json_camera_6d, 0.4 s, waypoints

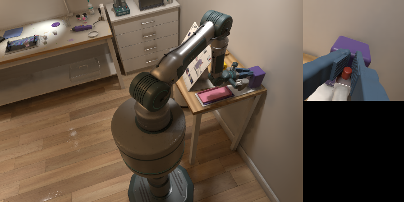R 610 -172 1239, 94 -16 29, 32 68 -66, 7. Base. Camera 1843, -10 -65 -75
{"arm": {"position": [0.610, -0.172, 1.239], "rotation": [0.097, -0.713, -0.694, 0.316, 0.684, -0.658], "gripper": 0.007}, "base": [0.000, 0.000, 0.000]}

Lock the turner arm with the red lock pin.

{"arm": {"position": [0.610, -0.168, 1.243], "rotation": [0.097, -0.713, -0.695, 0.316, 0.684, -0.658], "gripper": 0.000}, "base": [0.000, 0.000, 0.000]}
